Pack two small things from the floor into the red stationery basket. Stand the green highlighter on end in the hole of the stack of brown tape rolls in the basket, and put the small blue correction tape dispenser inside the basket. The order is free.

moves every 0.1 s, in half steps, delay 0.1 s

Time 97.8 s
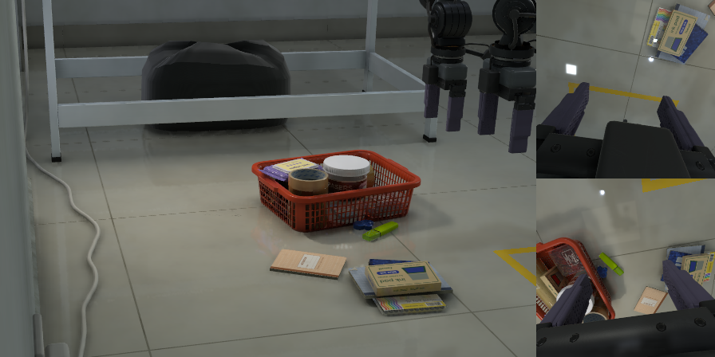C520 R593633699501600501525501403094e651544740 L599612603502600501473500596094e683564573

hold
B502499500
B509497500
B518494500
B527491500
B535488500
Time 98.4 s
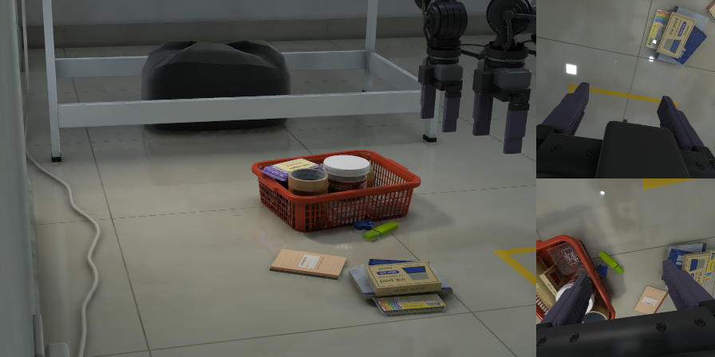C520 R589633699501600501525501403094e647544740 L595612603502600501473500596094e680564573

B543485500
B549483500
B554482500
B558480500
B562479500
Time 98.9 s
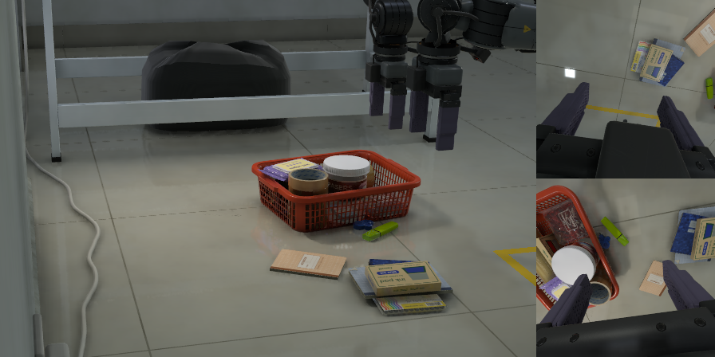C520 R560633701501600501525501403094e622544742 L566612605502600501473500596094e654564574

B564478500
B565478500
B564478500
B562479500
B559480500
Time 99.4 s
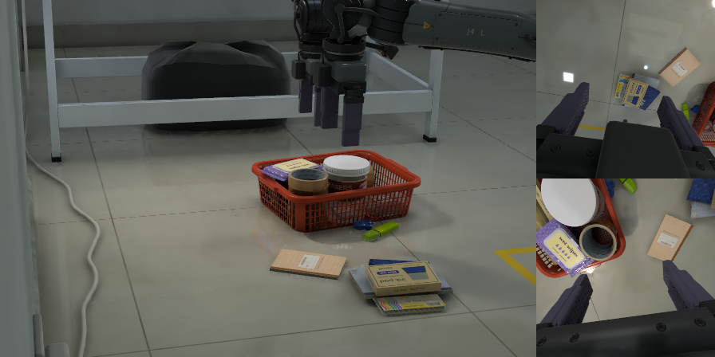C520 R522632703501600501525501403094e585544744 L528611607502600501473500596094e617564576

B554481500
B549483500
B543485500
B536488500
B528491500
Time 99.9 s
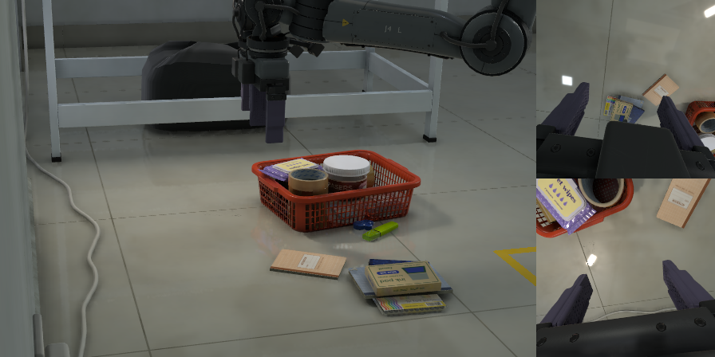C520 R492632705501600501525501403094e554544746 L498611609502600501473500596094e586564578

B519494500
B511496500
hold
hold
hold
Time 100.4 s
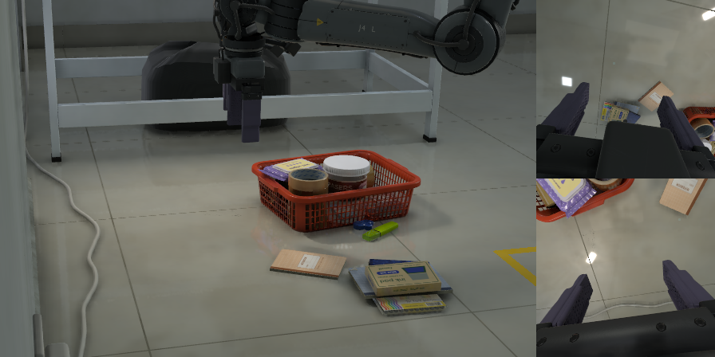C520 R485632705501600501525501403094e544544746 L491611609502600501473500596094e576564579

hold
hold
hold
hold
hold
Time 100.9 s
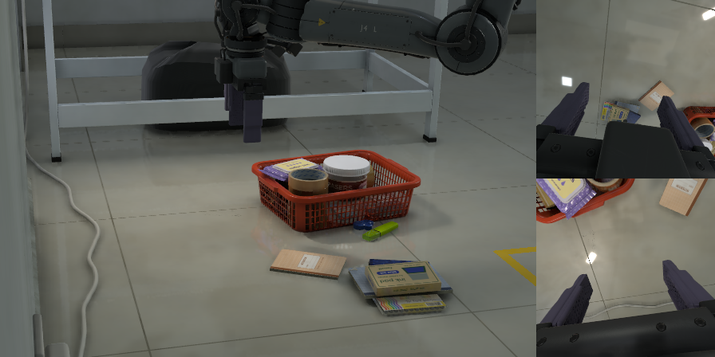C520 R485632705501600501525501403094e544544746 L491612609502600501473500596094e577564579

hold
hold
R498504500 L498504500
R498514500e500516500 L498514500e500516500
R500528500e500530500 L500528500e500530500
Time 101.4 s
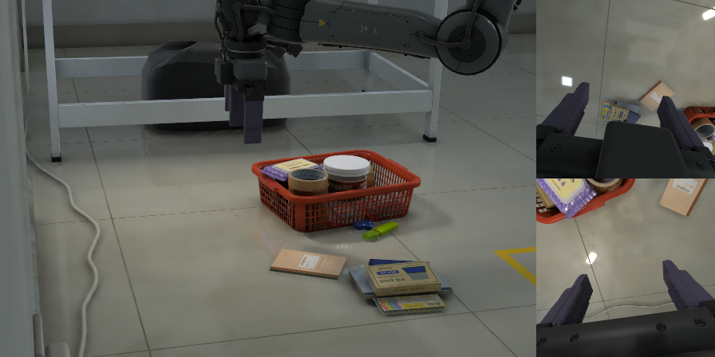C520 R485633705501600501525501403094e544544746 L491612609502600501473500596094e576564579

R502532500e500534500 L502532500e500534500
R502522500e500524500 L502522500e500524500
Re500510500
hold
hold
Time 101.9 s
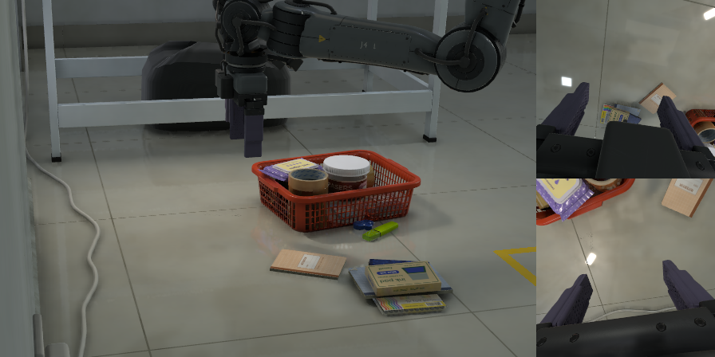C520 R486639705501600501525501403094e544550746 L492618609502600501473500596094e576570579

hold
hold
R524490499502496496460e495486513
R548480501503492492460e489472527
R571470502504490485460e482458540
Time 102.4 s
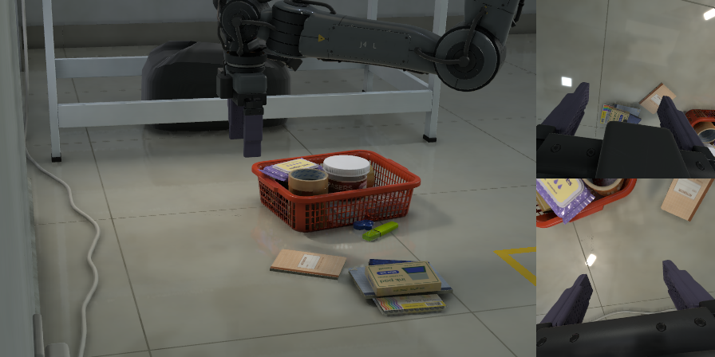C520 R489637705503600502528501404094e544549747 L491618609502600501473500596094e576570579

R587464505504488483500e474446543
R597460504506488481500e471438543
R603462501506488481463e469442533
R602476497506488483500e472456523
R596498494506490485500e475474511
